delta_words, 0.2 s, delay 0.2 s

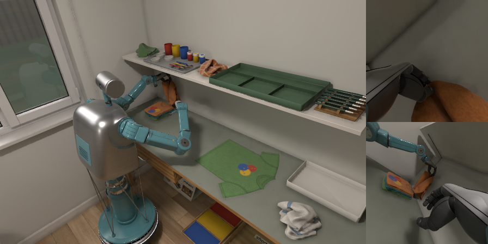R -113 903 1622, -6 88 46, -12 -47 88, 33, tips 15 23 124, 21 70 125, 4 71 125. L -191 816 2026, 56 72 41, -58 70 -43, 0, tips 21 -43 122, 21 -59 126, 3 -55 125. Base. Camera 1875, -5 52 85, 100 9 0

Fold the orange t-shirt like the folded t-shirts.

R right 0t500500500i500500501m500501500 L left 2 near 2 tipaway 0t500468481i497529485m501512493 B500500500
